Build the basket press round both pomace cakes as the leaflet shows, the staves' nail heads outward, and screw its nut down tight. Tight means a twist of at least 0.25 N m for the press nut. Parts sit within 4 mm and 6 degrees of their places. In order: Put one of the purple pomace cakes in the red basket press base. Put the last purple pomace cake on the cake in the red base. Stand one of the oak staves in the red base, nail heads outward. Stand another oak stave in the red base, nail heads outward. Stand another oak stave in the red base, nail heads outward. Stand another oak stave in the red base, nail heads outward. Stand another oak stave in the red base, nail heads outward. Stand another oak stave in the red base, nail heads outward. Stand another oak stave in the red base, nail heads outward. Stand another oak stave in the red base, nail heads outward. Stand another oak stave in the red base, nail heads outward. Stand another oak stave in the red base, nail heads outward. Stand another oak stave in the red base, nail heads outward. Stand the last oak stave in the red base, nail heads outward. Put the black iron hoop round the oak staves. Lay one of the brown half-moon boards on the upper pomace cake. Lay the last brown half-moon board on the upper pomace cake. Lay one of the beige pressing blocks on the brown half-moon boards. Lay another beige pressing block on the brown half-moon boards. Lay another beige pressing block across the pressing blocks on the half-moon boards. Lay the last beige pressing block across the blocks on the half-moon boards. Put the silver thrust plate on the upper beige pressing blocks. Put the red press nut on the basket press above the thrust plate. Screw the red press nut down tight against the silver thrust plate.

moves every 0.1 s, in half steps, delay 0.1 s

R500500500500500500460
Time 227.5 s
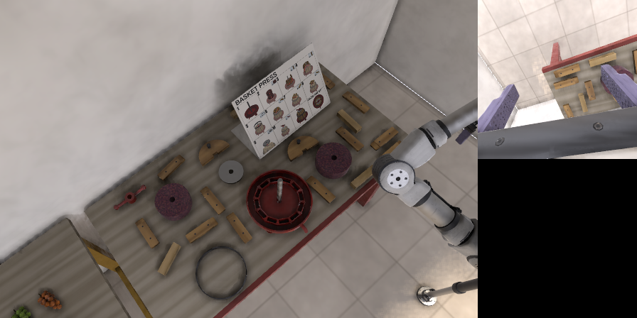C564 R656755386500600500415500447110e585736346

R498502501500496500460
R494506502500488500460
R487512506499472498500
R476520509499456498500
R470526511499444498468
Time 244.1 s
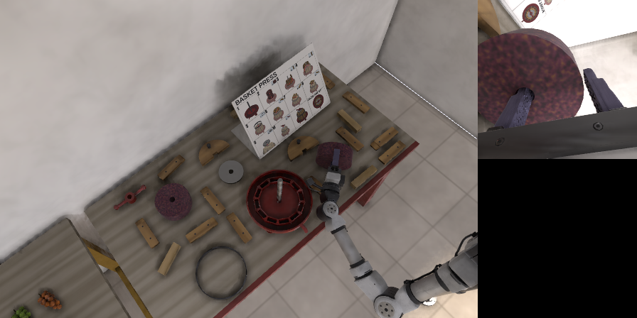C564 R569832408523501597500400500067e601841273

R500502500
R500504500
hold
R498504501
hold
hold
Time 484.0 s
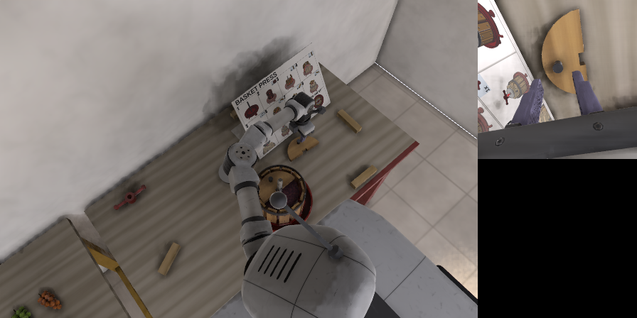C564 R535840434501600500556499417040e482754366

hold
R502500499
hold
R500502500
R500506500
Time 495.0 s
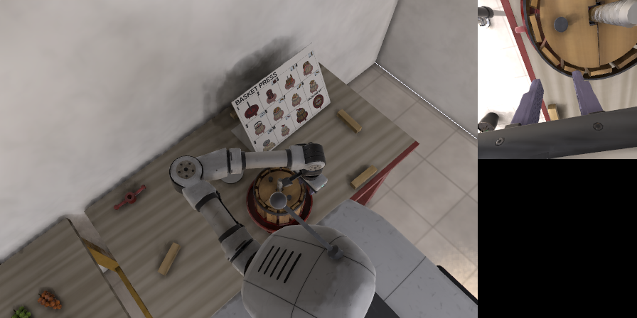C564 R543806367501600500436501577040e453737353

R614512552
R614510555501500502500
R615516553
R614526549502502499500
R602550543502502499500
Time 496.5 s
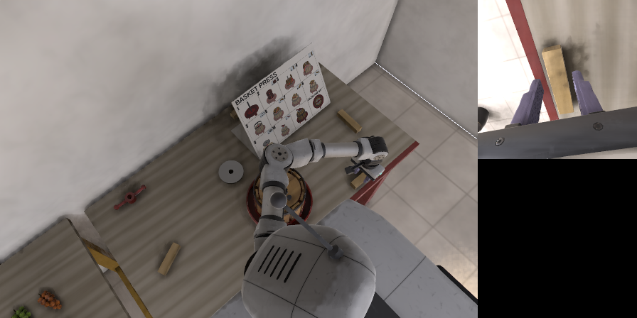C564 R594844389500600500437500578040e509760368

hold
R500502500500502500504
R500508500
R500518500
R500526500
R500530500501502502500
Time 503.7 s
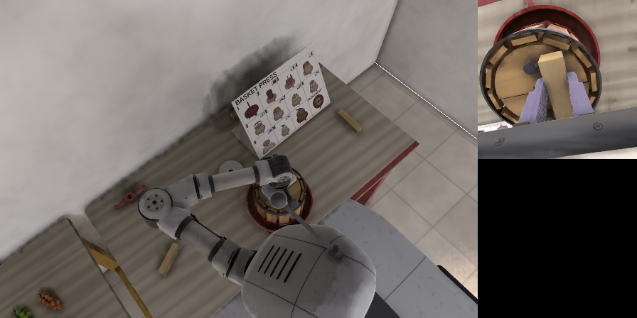C564 R511809358500600499423499436027e427741327

hold
hold
hold
R500502500
R501504502
R503508500
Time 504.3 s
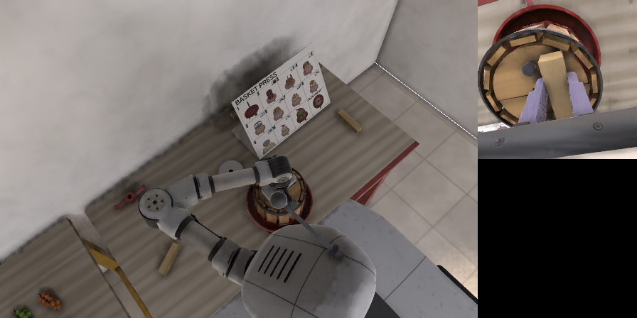C564 R511810358500600499423499436027e427741327

R500510500
R500508500
hold
hold
R500500500
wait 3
R500500500500500500517
hold
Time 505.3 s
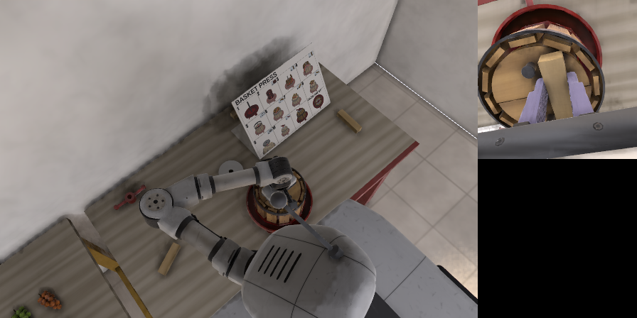C564 R511812358500600499423499436027e427742327

hold
hold
hold
hold
R500494500
R500482500
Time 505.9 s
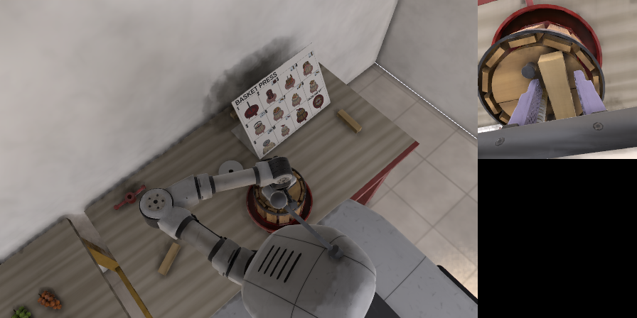C564 R511811358500600499423499436044e427742327

R497464493500498500500
R484444474499492498500
R468440448495484497500
R452458425491476492500
R458480439492478493500
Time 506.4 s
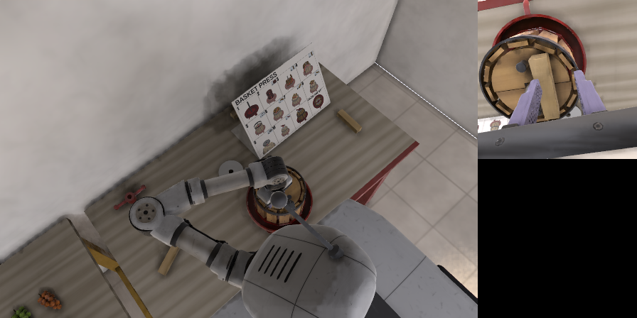C564 R507799351502600497429499430044e423737320

R479494471
hold
hold
R500502500500498500500
hold
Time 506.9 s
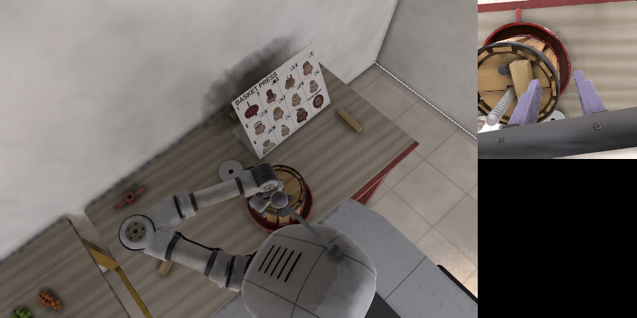C564 R502798345504600495434499425044e418737308

hold
R497500505497494497500
R490500516495484494500
R480502532494470489500
R471504550490458485500
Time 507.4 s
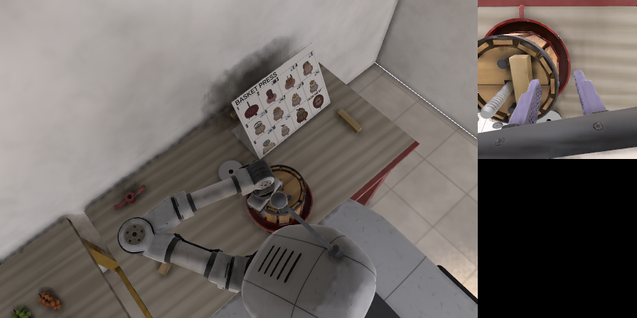C564 R500798348510599493444499417044e417739305

R460506568491452482500
R454510583492450481500
R452512590495448481500
R451512591496448480500
R452510587499450480500
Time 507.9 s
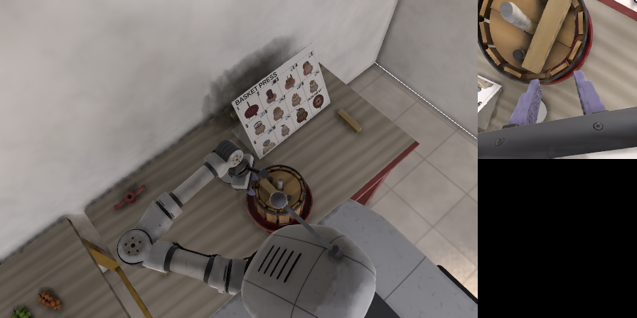C564 R487801370531595495488499401044e415747300

R459508582502450480500
R467506568503456482500
R476504550503464485500
R485500533502474490500
R492500519503484495500
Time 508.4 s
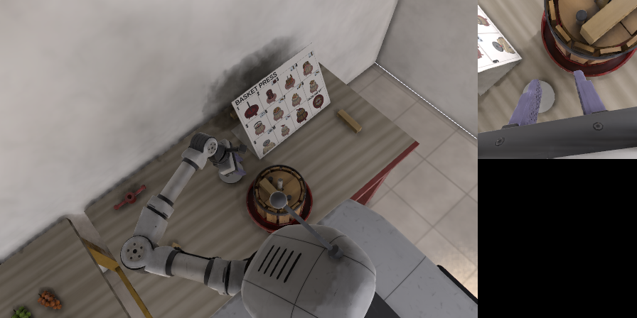C564 R479803386545589510525498403044e415754298

R496500508
hold
hold
hold
B502495500
B506487500
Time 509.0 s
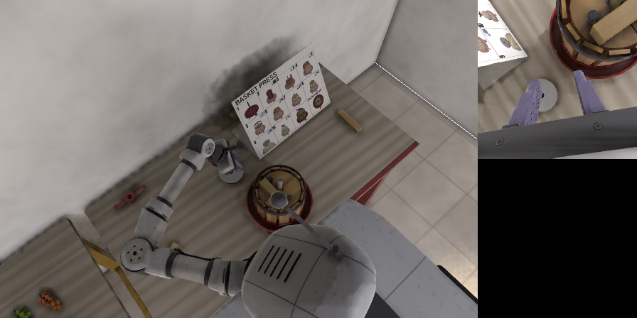C564 R479802387545588513528499404044e415755298

B511479500
B514472500
B516467500
R501500502 B517464501
B518464501
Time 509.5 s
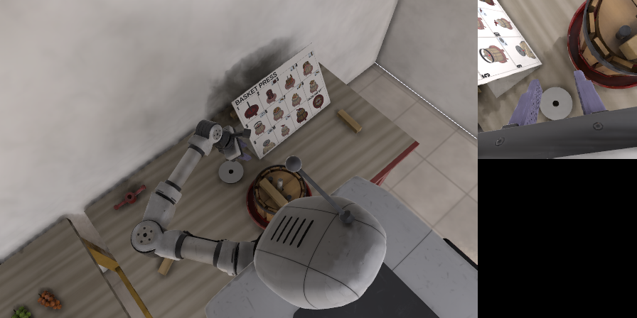C564 R486802403545588512528499404044e422755313

B517466500
B514471500
B511478500
R499498498500498500500 B507486500
B503494500
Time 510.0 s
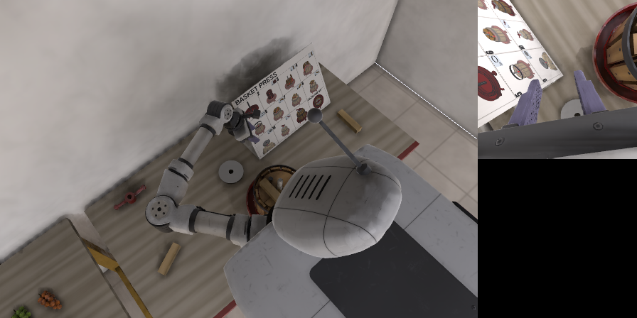C564 R492803418545588512528499404044e429754328

hold
R500498497
hold
hold
hold
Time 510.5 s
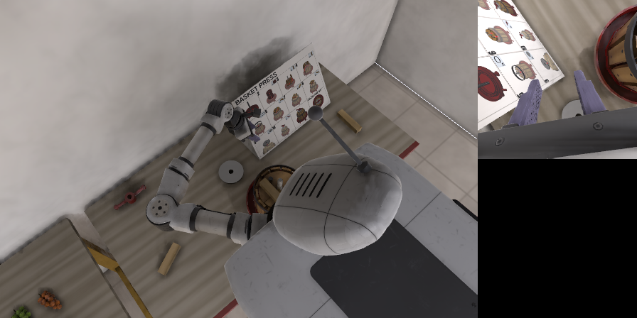C564 R492803418545588513529499404044e429754328

hold
R487502500500498500500
R468508502502496499500
R439516508500494497500
R416522514502490496500
